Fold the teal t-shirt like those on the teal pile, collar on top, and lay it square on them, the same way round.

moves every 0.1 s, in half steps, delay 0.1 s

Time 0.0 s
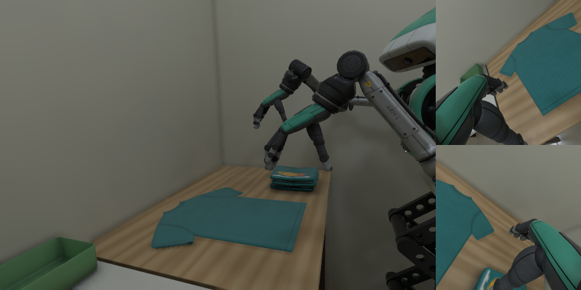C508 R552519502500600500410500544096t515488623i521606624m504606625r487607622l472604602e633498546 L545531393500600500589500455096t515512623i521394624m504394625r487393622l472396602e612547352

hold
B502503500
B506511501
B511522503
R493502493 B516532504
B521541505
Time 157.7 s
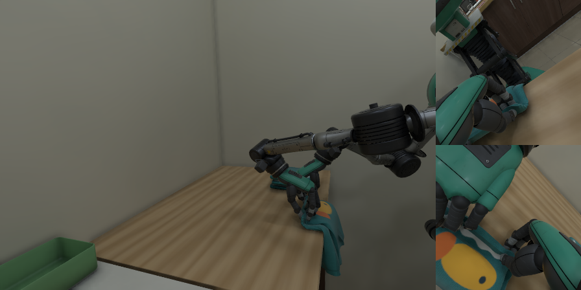C508 R574579463508600497405508530001t517542623i521558626m504558625r488552622l473553609e667557490 L561579433508600497409509539002t516460623i522442626m504443625r487448622l473448609e586514387

hold
hold
hold
hold
hold
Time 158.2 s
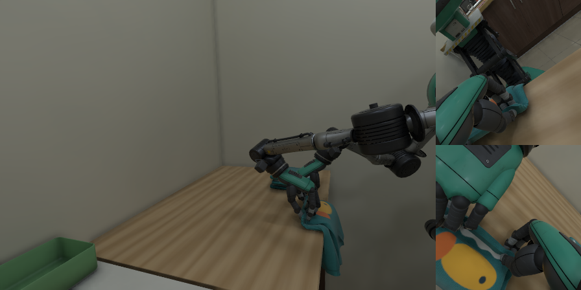C508 R574579463508600497405508530001t517542623i521558626m504558625r488552622l473553609e667557490 L561579433509600497409509539002t516460623i522442626m504443625r487448622l473448609e586514387

hold
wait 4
B502500500
B504500500
B505500500
L497500500 B506500500
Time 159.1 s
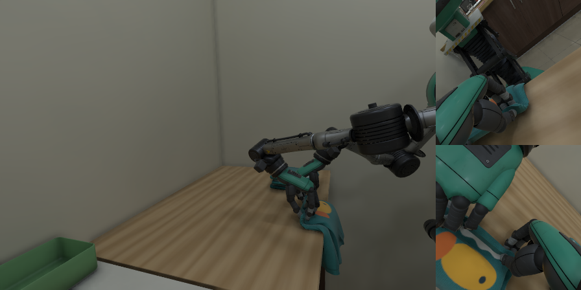C508 R573579464508600497405508530001t517542623i521558626m504558625r488552622l473553609e666557490 L559579434508600497409509539002t516460623i522442626m504443625r487448622l473448609e584514388

B507500500
B508500500
B510500500
R498500501 L500500500 B511500500
B511500500
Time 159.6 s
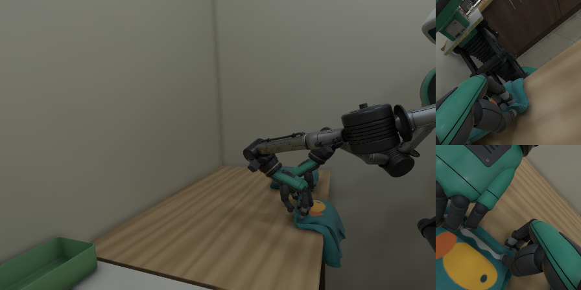C508 R568579466508600497405508530001t517542623i521558626m504558625r488552622l473553609e661557492 L555579436508600497409509539002t516460623i522442626m504443625r487448622l473448609e580514389

B512500500
B513500500
B514500500
B515500500
B516500500
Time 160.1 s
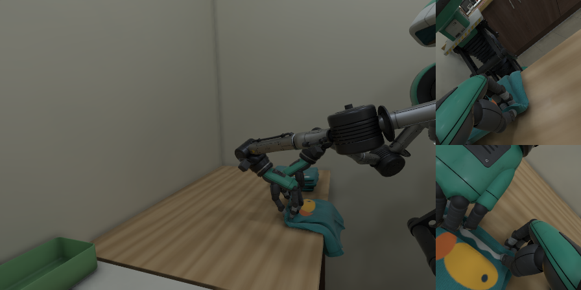C508 R561579469508600497405508530001t517542623i521558626m504558625r488552622l473553609e655557495 L548579438508600497409509539002t516460623i522442626m504443625r487448622l473448609e573514392

B516500500
B516500500
B516500500
B517500500
B517500500
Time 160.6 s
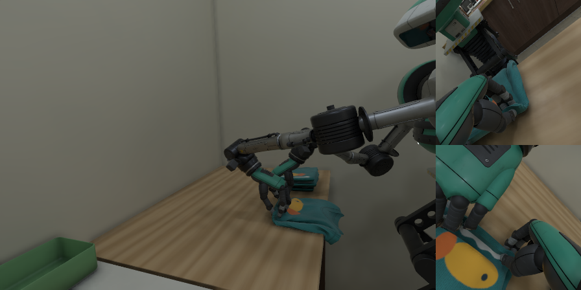C508 R553579472508600497405508530001t517542623i521558626m504558625r488552622l473553609e646557499 L540579442508600497409509539002t516460623i522442626m504443625r487448622l473448609e565514396

B517500500
B517500500
B517500500
B516500500
B516500500
